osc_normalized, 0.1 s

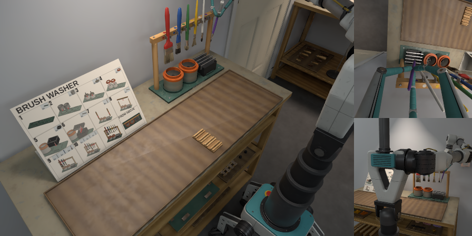R 683 -217 309, 2 16 -99, 39 91 15, 5, tips 0 -9 198, 7 4 197, -7 4 197. Base. Camera -16 789 851, 48 -51 -72, -72 -70 2

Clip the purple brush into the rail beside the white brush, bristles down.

[0.023, 0.012, -0.003, -0.049, -0.003, -0.007, 1.00, 0.000, 0.000, 0.000, 0.000, 0.000, 0.000, 0.000, 0.000, 0.000, 0.000, 0.000, 0.000]
